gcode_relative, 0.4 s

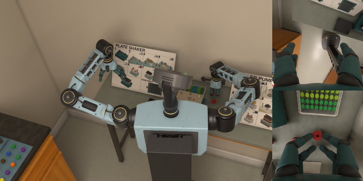R 551 -231 21, 0 0 -100, 98 -19 0, 21, tips 19 -19 131, 19 19 131, -19 12 129, -19 -12 129. L 379 347 345, 0 0 -100, 0 -100 0, 112, tips 19 66 131, 19 -66 131, -19 -66 131, -19 66 131. Base. Camera -830 -96 1638, 64 17 -75, 12 -99 -12

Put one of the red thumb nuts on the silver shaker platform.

T1 G91 G1 X0.2 Y0.5 Z13.2 A0.0 B0.0 C0.0 S6.6
